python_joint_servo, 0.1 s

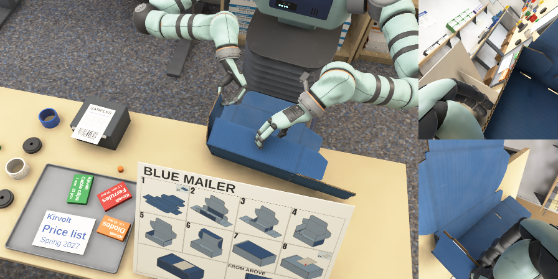R joints 69 55 -38 132 63 -87 -1, 564 -101 888, 83 -21 -52, 13 98 -18, 0, tips 14 26 103, 17 35 103, 4 34 102. L joints 87 49 -43 96 82 -71 42, 661 44 930, 23 -20 -95, -72 62 -31, 49, tips 12 -8 104, 18 -70 105, 3 -70 105. Torso joints 105. Base. Camera 1193 69 1717, -52 -17 -84, -34 94 2
right.servo_j([1.199, 0.966, -0.669, 2.303, 1.095, -1.524, -0.021])
right.gripper.move(0.000)
right.move_thumb(0.014, 0.026, 0.103)
right.move_index(0.017, 0.035, 0.103)
right.move_middle(0.004, 0.034, 0.102)
left.servo_j([1.518, 0.854, -0.744, 1.676, 1.428, -1.234, 0.728])
left.gripper.move(0.049)
left.move_thumb(0.012, -0.008, 0.104)
left.move_index(0.018, -0.070, 0.105)
left.move_middle(0.003, -0.070, 0.105)
torso.move(0.105)
base.move(0.000, 0.000, 0.000)

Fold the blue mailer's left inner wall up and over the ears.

right.servo_j([1.194, 0.959, -0.674, 2.309, 1.075, -1.531, -0.012])
right.move_thumb(0.016, 0.060, 0.084)
right.move_index(0.014, 0.015, 0.089)
right.move_middle(0.005, 0.025, 0.095)
left.servo_j([1.516, 0.856, -0.744, 1.683, 1.427, -1.236, 0.733])
left.move_thumb(0.013, -0.009, 0.104)
left.move_index(0.018, -0.070, 0.106)
